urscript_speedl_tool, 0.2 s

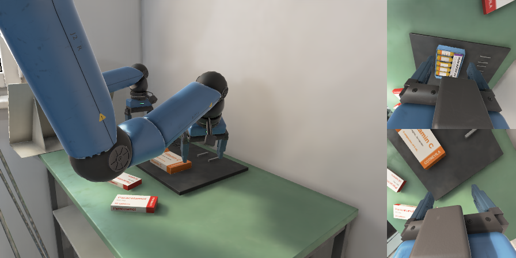R 31 298 774, -6 92 40, 97 -4 23, 94. L -215 330 1149, -1 100 0, 81 1 59, 84. Base. Camera 405, 1 28 96, 100 -2 0

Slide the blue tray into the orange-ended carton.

speedl(in_tool([0.210, -0.096, 0.155, 0.39, -0.09, -0.75]), a=5) # right
rq_move(0) # right
speedl(in_tool([0.032, -0.028, -0.003, -0.02, -1.17, 0.02]), a=5) # left
rq_move(0) # left
set_base([0.000, 0.000, 0.00])
